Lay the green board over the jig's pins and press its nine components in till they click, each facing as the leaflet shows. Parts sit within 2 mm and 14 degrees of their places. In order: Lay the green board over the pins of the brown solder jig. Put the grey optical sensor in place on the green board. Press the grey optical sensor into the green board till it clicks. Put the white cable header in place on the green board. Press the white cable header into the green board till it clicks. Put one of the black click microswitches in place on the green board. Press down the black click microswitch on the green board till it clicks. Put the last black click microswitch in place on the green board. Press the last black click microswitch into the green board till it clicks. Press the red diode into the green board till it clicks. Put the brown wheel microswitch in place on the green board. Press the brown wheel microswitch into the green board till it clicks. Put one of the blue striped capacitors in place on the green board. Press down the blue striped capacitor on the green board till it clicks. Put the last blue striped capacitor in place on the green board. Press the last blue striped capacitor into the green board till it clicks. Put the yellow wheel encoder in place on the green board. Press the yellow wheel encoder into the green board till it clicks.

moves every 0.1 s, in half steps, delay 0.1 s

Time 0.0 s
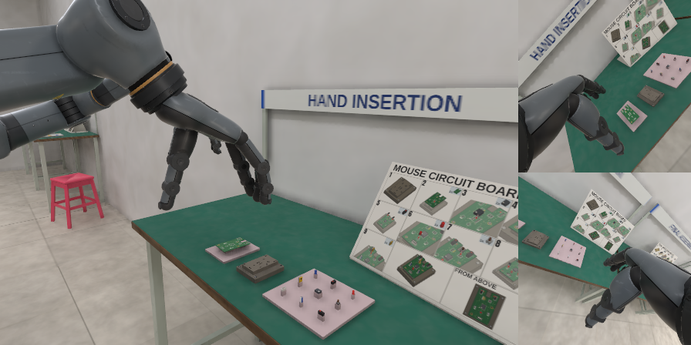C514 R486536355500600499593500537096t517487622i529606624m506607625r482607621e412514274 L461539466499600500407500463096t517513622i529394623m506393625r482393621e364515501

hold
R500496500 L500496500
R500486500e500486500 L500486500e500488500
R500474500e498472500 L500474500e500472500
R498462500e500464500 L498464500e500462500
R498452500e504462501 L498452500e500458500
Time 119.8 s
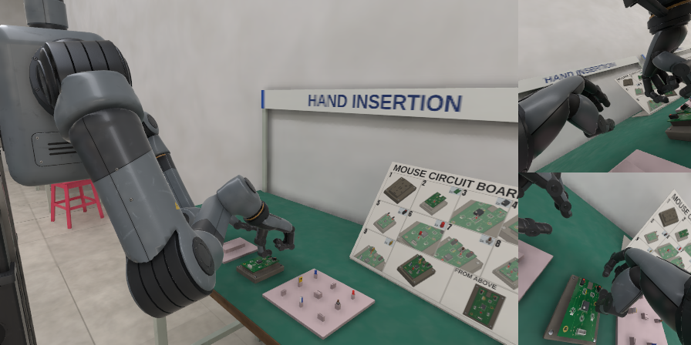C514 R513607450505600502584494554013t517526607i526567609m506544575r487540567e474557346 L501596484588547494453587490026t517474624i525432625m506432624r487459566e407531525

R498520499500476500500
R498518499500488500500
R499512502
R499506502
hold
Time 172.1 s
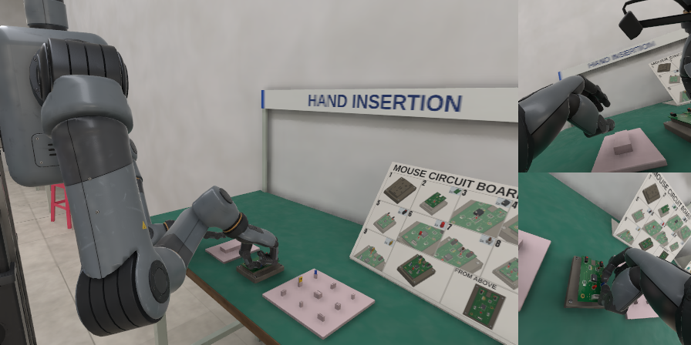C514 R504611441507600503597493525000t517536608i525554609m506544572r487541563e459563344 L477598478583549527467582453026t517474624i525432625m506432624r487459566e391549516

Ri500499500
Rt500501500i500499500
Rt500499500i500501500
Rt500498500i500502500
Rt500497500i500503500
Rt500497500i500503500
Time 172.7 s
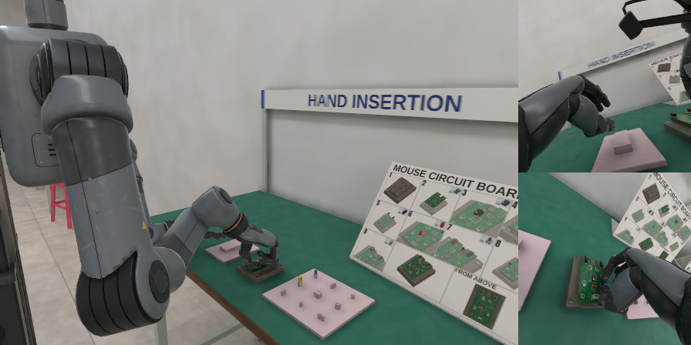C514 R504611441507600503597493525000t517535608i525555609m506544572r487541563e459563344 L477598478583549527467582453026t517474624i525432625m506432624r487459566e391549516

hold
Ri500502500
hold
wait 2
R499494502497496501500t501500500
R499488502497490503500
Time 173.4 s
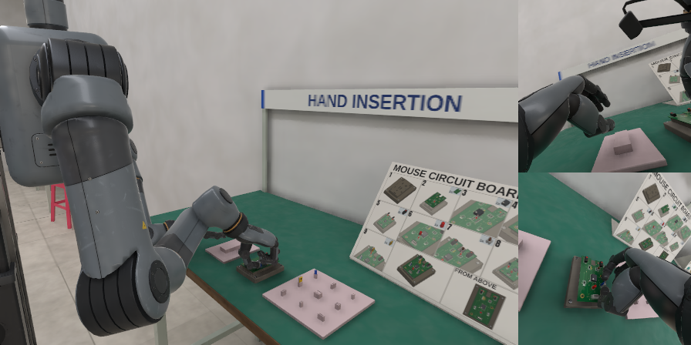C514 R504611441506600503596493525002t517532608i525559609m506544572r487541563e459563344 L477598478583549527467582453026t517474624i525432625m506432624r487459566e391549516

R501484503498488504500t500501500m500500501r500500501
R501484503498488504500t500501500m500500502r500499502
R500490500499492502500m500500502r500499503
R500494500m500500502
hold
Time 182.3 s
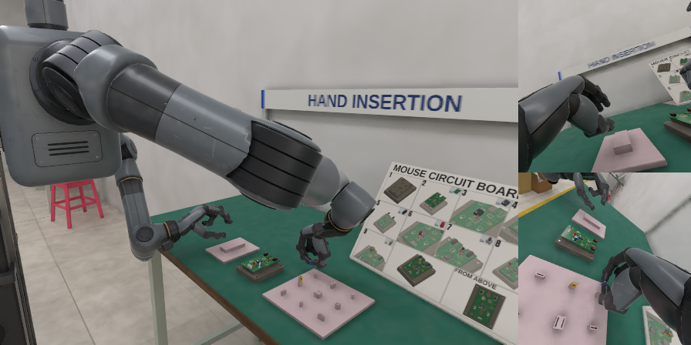C514 R534607438498600503452496588000t517537608i525554609m506544570r487540563e506524350 L477598478583549527467582453026t517474624i525432625m506432624r487459566e391549516

R450498523497448501500e513504543
R445500523497442501500e510510549
R443500524499440502500e510512555
R441500523499440502500r500500501
R441498523498440504500
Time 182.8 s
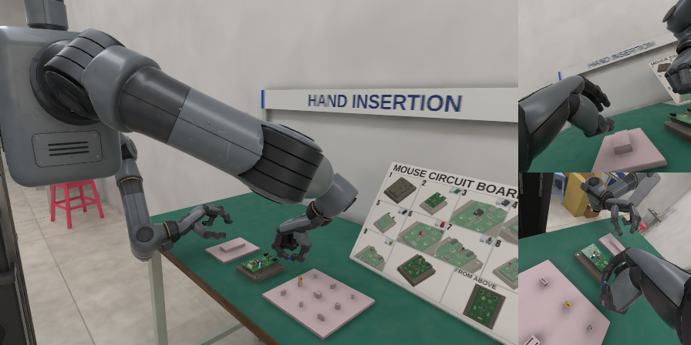C514 R519607444496600500415497552000t517537607i525555609m506544571r487540563e509527362 L477598478583549527467582453026t517474624i525432625m506432624r487459566e391549516

R439498522497440503500
R439500522498442504500
R441502519498446504500
R449504514498454504500
R457506511499462502500
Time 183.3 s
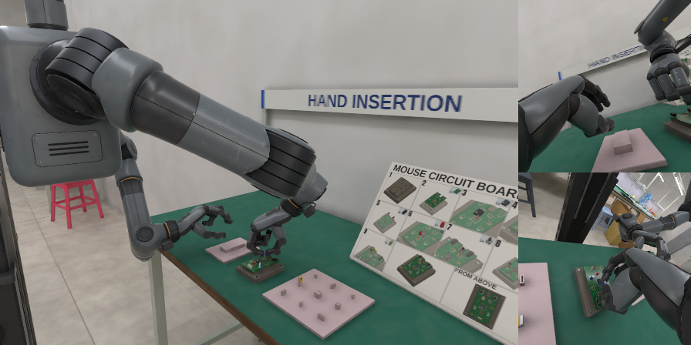C514 R503607449494600497400494501000t517537607i525555609m506544571r487540564e508530377 L477598478583549527467582453026t517474624i525432625m506432624r487459566e391549516

R468508507499472502500
R480508506499482502500
R490508502
R496506500500498500500e502496505
R498504499
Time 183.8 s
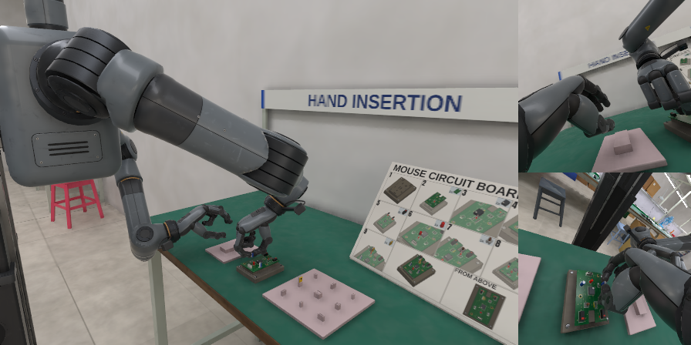C514 R497609451494600495402493482000t517537607i525555609m506544571r487540564e507531382 L477598478583549527467582453026t517474624i525432625m506432624r487459566e391549516

hold
hold
hold
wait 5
R501502498500494500500 L507500503502504501500
R499504497500488500500 L515498505504510500500
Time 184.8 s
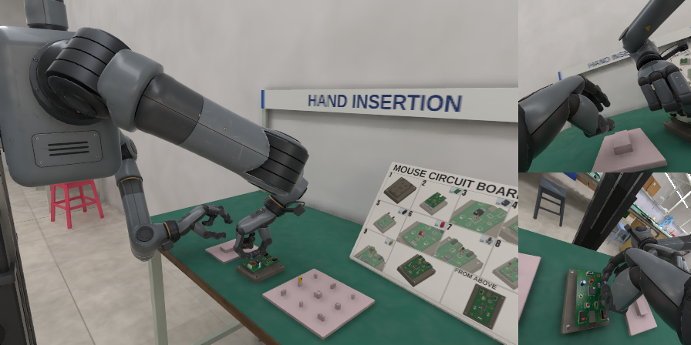C514 R497610451494600495402493482000t517537607i525555609m506544571r487540564e507530383 L477598478583549526467582453026t517474624i525432625m506432624r487459566e391549517

L527496508506516501500
L537496511508522502500
L544494514511526501500
L551494515512528499500
L552496515511530501500e536460521
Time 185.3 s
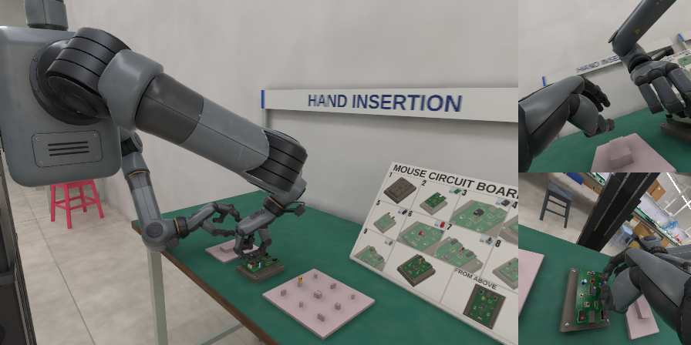C514 R497610451494600495403493477000t517537607i525555609m506544571r487540564e507531383 L487597480587547514459585467026t517474624i525432625m506432624r487459566e397541522

L552496515511530501500e540458518
L550494516511528501500
L542494515510524502500
L530494512508518502500
L521494507504512500500
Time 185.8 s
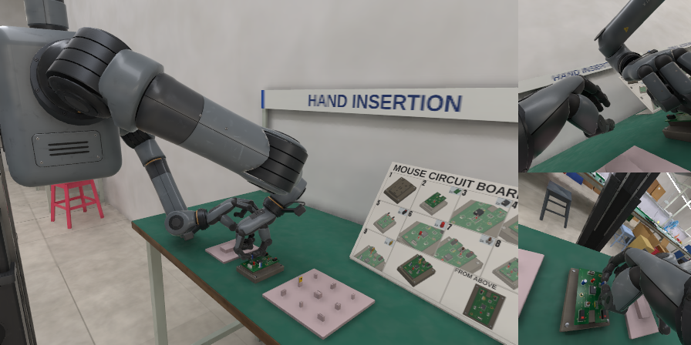C514 R497610451494600495403493477000t517537607i525555609m506544571r487540564e507530383 L500596484588547497453587487026t517474624i525432625m506432624r487459566e405532525

L510498502502506501500
hold
hold
hold
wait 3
R501504498
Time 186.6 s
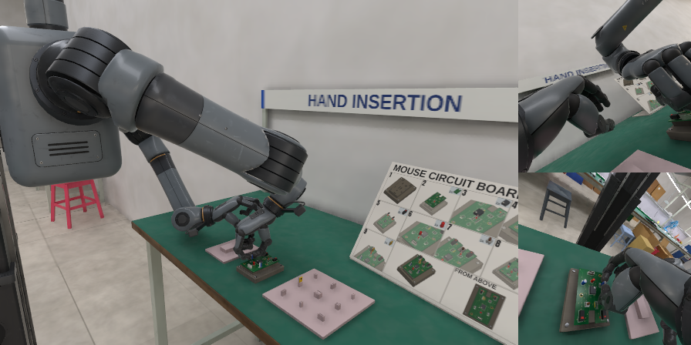C514 R497610451494600495403493477000t517537607i525555609m506544571r487540564e507530383 L502595484588547494452587490026t517474624i525432625m506432624r487459566e406531525

R501506498
hold
R498502499
hold
R500500500
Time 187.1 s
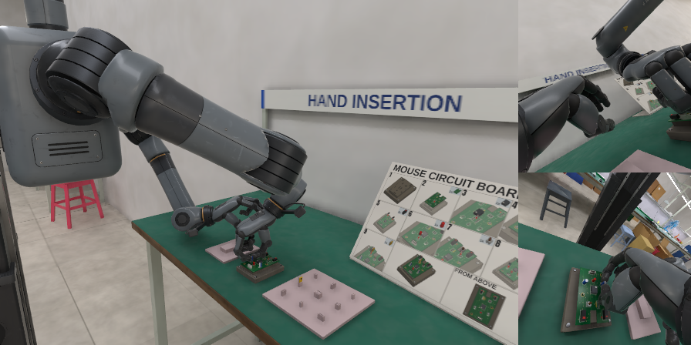C514 R497611450494600495403493477000t517537607i525555609m506544571r487540564e507531383 L502595484588547494452587490026t517474624i525432625m506432624r487459566e406531525

hold
hold
hold
R500502500
R500504500
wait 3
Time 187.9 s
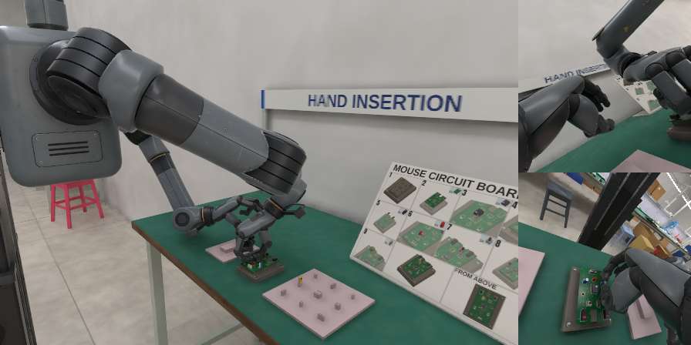C514 R497612450494600495403493477000t517537607i525554608m506544571r487540564e507531384 L502595484588547494452587490026t517474624i525432625m506432624r487459566e406531525

Ri500499500m500500501
Rt500501500
hold
hold
hold
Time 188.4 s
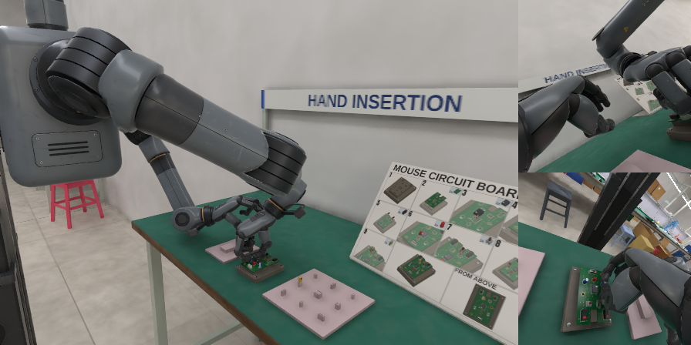C514 R497612450494600495403493477000t517538607i525553608m506544572r487540564e507531384 L502595484588547494452587490026t517474624i525432625m506432624r487459566e406531525

Rt500499500i500501500m500500501r500500501
Rt500497500i500504500m500500502r500500502
Rt500496501i500506501m500500503r500500503
hold
Rt500498500
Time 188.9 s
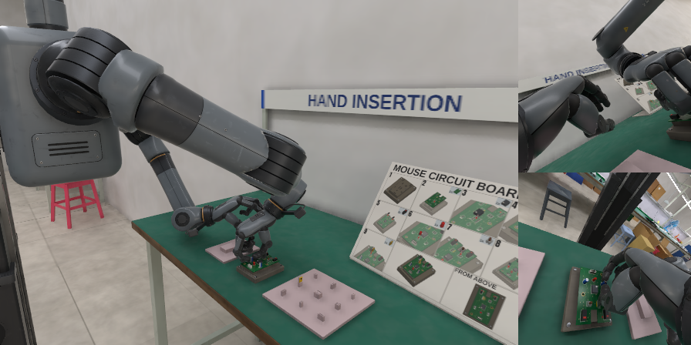C514 R497612450494600495403493477000t517535608i525559609m506544575r487540567e507531384 L502595484588547494452587490026t517474624i525432625m506432624r487459566e406531525

hold
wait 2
R500494500503492499500
R501486498505486498500
R501482498505484498500
R499484497505486498500
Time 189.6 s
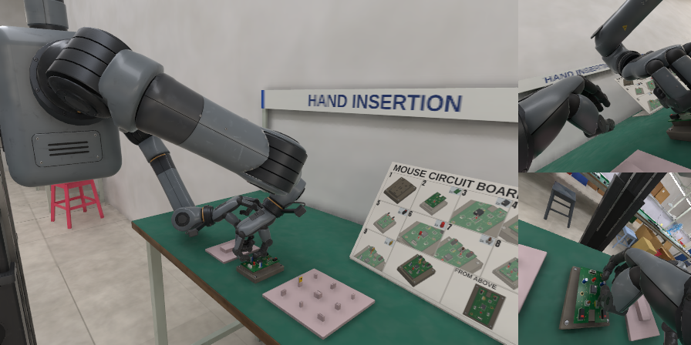C514 R497610450495600497405494471001t517534607i525559609m506544575r487540567e507530383 L502595484588547494452587490026t517474624i525432625m506432624r487459566e406531525

hold
R501498498
hold
Rt500505500i499495500
hold
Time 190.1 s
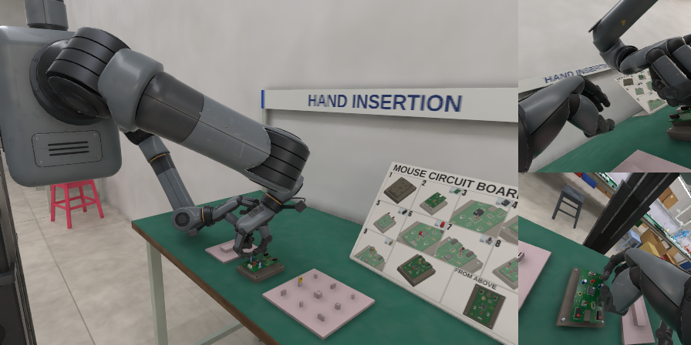C514 R497608450496600499406496466000t517535607i525558609m506544575r487540567e508529383 L502595484588547494452587490026t517474624i525432625m506432624r487459566e406531525

Rt500505500i499494499
Rt500503500i499495499
R500502500t500503500
R500504500t500501500i500499500
R500508500t501502499i500498499m500500499r500500499
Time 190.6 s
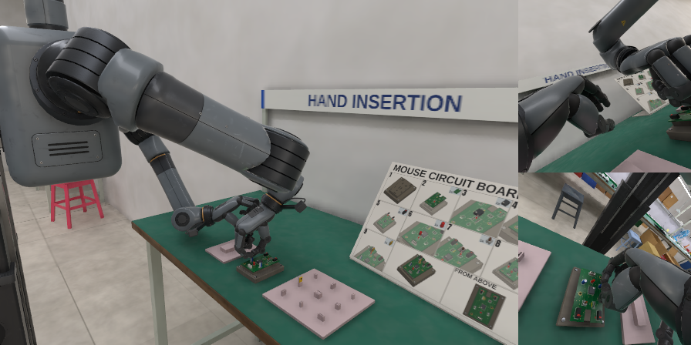C514 R497609450496600498406496466000t517540608i524552609m506544575r487540567e508529383 L502595484588547494452587490026t517474624i525432625m506432624r487459566e406531525

R500508500i500497499m500500497r500500497
R500506500
R500504500m500500497r500500497
Ri500498499m500500497r500500497
Rm500500497
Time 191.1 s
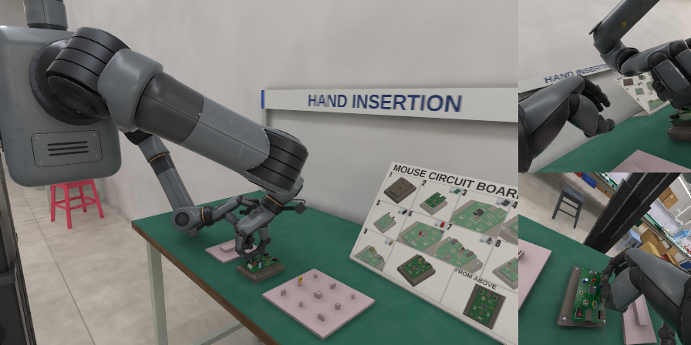C514 R497609450496600498406496466000t517540607i524551609m506544571r487540563e508530383 L502595484588547494452587490026t517474624i525432625m506432624r487459566e406531525

Rr500501498
R503500497t500501500i500499499
R507496494t500496500i500505500m500500502r500500502
R518492484t500491501i501511500m500500505r500499505
R534488469499500502500t500489501i501512501m500500506r500499505
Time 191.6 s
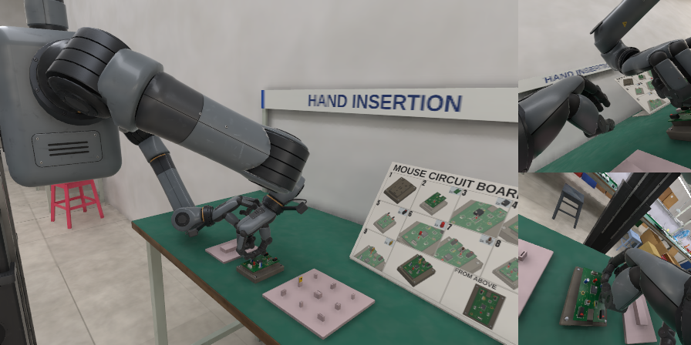C514 R498609449496600498406496466000t517538607i525554608m506544570r487541562e508530382 L502596484588547494452587490026t517474624i525432625m506432624r487459566e406531525

R552492454
R569498442497500503500
R580500438497502503500e509482476
R582500441e510482483
R575504449497500501500
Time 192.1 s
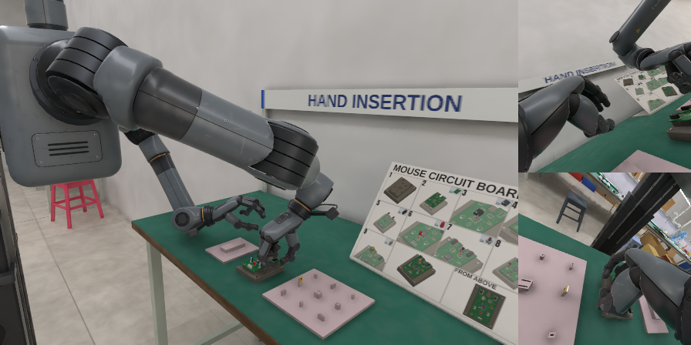C514 R518608434494600497406493467008t517529608i525564609m506544575r487540566e510525374 L502595484588547494452587490026t517474624i525432625m506432624r487459566e406531525

R554510459497500501500
R530514474
R512520488
R503520497
R500514500
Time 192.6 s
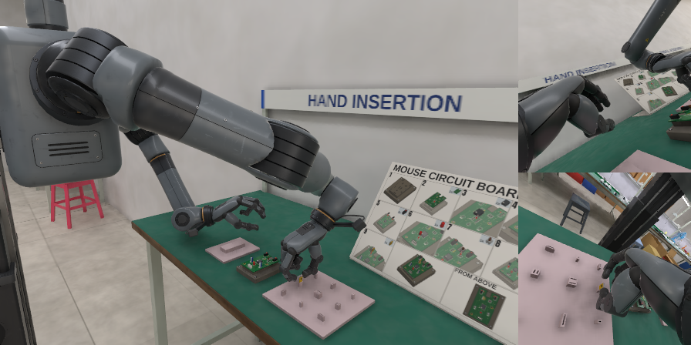C514 R526612427493600496406492467008t517529608i525564609m506544575r487540566e510526375 L502595484588547494452587490026t517474624i525432625m506432624r487459566e406531525

R500506500500500500500
R500502500
hold
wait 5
R499500502
R500498504
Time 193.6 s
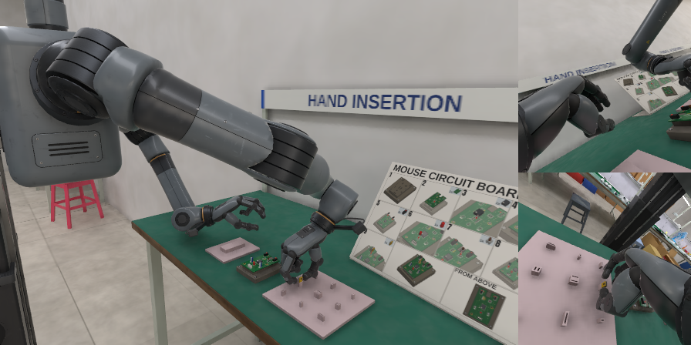C514 R526613427493600496406492467008t517529608i525564609m506544575r487540566e510527375 L502595484588547494452587490026t517474624i525432625m506432624r487459566e406531525

hold
hold
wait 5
Rt500506500i499495500
hold
Ri499494500
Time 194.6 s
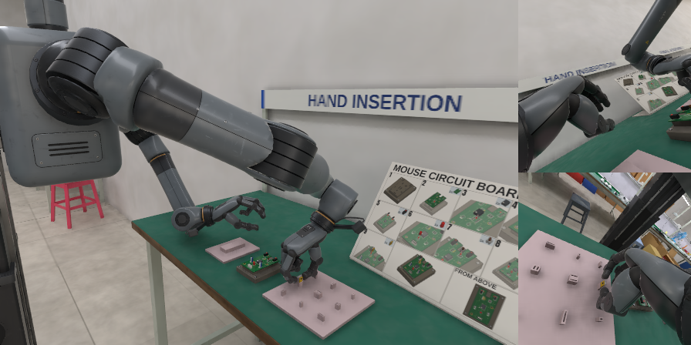C514 R526613428493600496406492467002t517533608i525560609m506544575r487540566e510527376 L502595484588547494452587490026t517474624i525432625m506432624r487459566e406531525

Ri499494500
Rt500502500i499494500
Rt501499499i500499499m500500499
Ri500500498m500500497r500500498
Rr500500497
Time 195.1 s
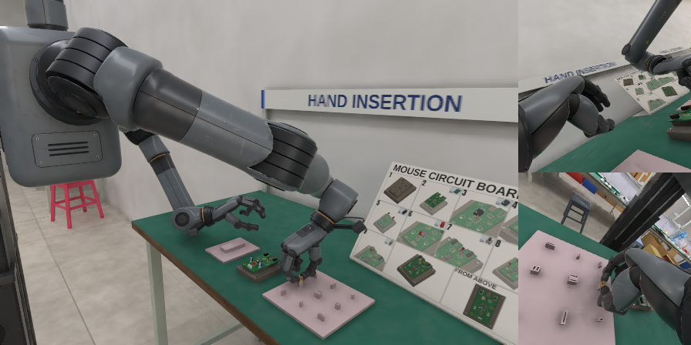C514 R526612428493600496406492467001t517533608i525556609m506544574r487540566e510527376 L502595484588547494452587490026t517474624i525432625m506432624r487459566e406531525

R500498500t500503499i500497499m500500497
R499490497m500500498r500501498
R499482497m500500498
R497478501
R499482502
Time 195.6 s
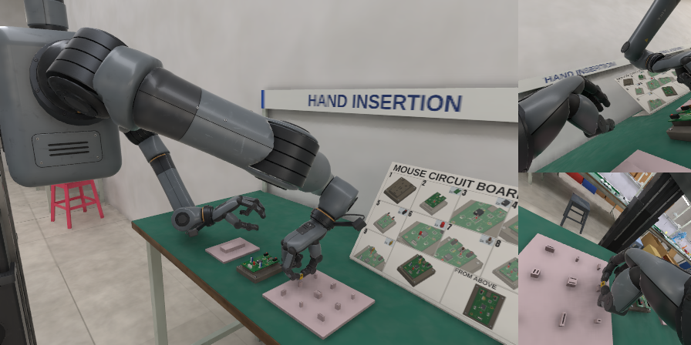C514 R525609428493600496406492467000t517534607i525556609m506544570r487541563e510526374 L502595484588547494452587490026t517474624i525432625m506432624r487459566e406531525

hold
R500498500
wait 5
R496498505
R490496511
R482494520500502500500
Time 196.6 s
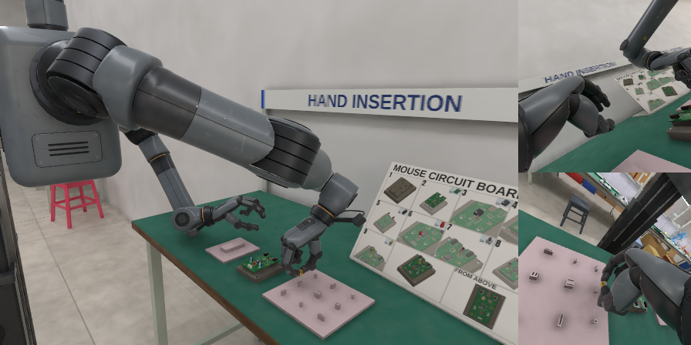C514 R525608428493600496406492467000t517534607i525556609m506544570r487541563e510525374 L502595484588547494452587490026t517474624i525432625m506432624r487459566e406531525

R472496531t500501500m500500501
R461496546500502500500e500498524
R453496560498504499500e497502536
R447498566r500499501e492510541
R445504567499504502500e489514543
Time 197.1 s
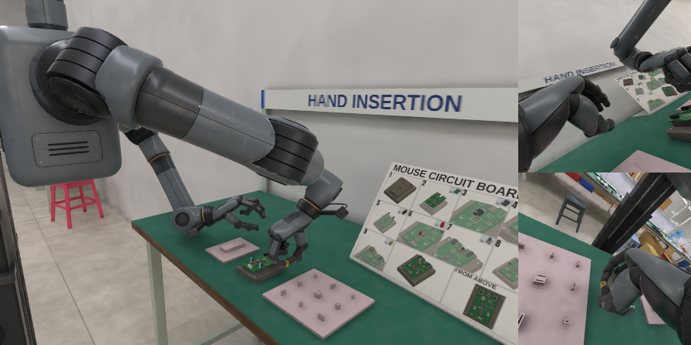C514 R515607440493600495405492469000t517533608i525555609m506544571r487541563e509526381 L502595484588547494452587490026t517474624i525432625m506432624r487459566e406531525

R451504559
R460504548500502500500
R474506532
R484508521500502500500
R493508510
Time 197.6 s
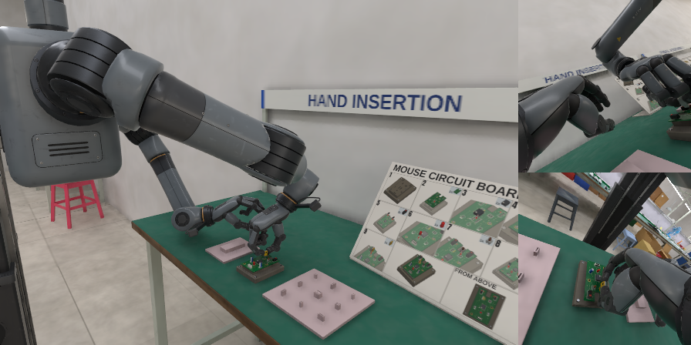C514 R505608453493600495405492471000t517533608i525555609m506544571r487540563e507529390 L502595484588547494452587490026t517474624i525432625m506432624r487459566e406531526

R500508504
hold
hold
hold
hold
hold
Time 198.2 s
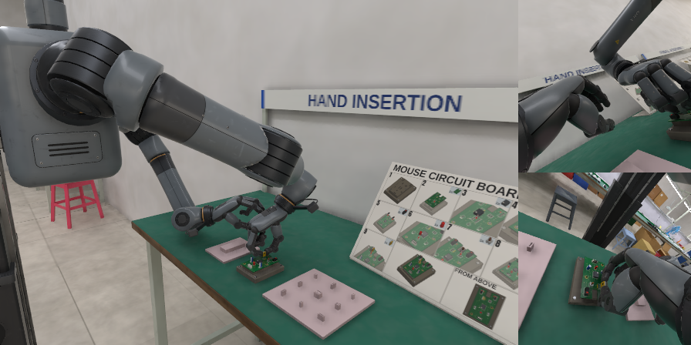C514 R505610454493600495404491472000t517533608i525555609m506544571r487540563e506530391 L502595484588547494452587490026t517474624i525432625m506432624r487459566e406531526

hold
hold
hold
hold
R502502496
R503504495
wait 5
R502496501
R502494501
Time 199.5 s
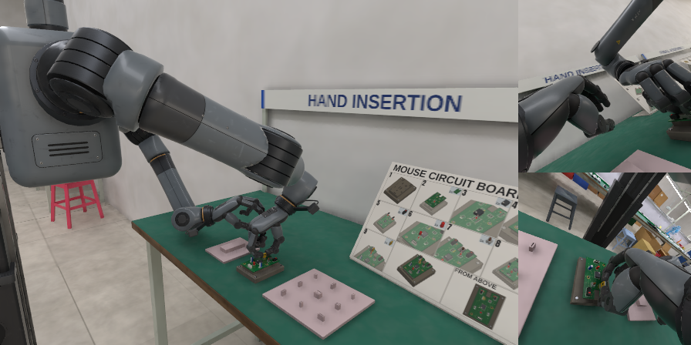C514 R505610453493600495404491472000t517533608i525555609m506544571r487540563e506530391 L502595484588547494452587490026t517474624i525432625m506432624r487459566e406531526

R500498500
R498502499
hold
R500502500
hold
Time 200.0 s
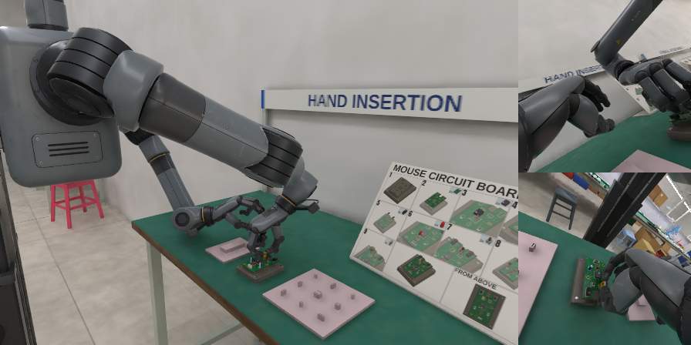C514 R505610454493600495404491472000t517533608i525555609m506544571r487540563e506530391 L502595484588547494452587490026t517474624i525432625m506432624r487459566e406531526

hold
hold
R501498498
R501496498
R498498499
R498502499
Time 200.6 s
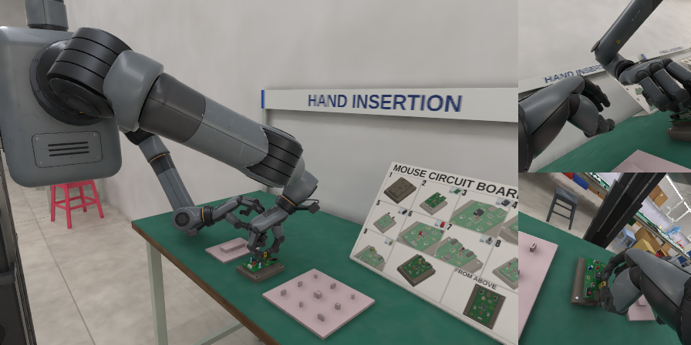C514 R505610453493600495404491472000t517533608i525555609m506544571r487540563e506530390 L502595484588547494452587490026t517474624i525432625m506432624r487459566e406531526

hold
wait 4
R499498502
R499496502
R499498502
R500502500
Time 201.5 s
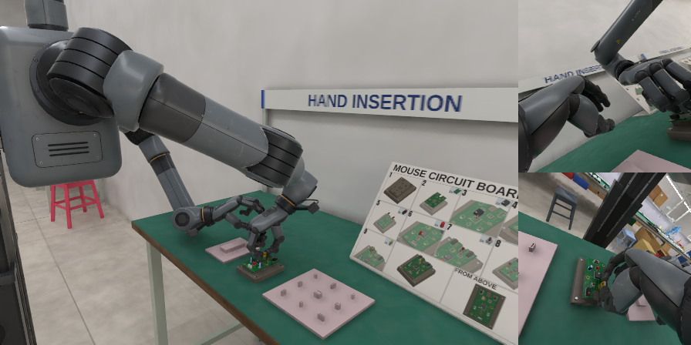C514 R505610454493600495404491472000t517533608i525555609m506544571r487540563e506530390 L502595484588547494452587490026t517474624i525432625m506432624r487459566e406531526

hold
hold
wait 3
R500504500
R500506500
hold
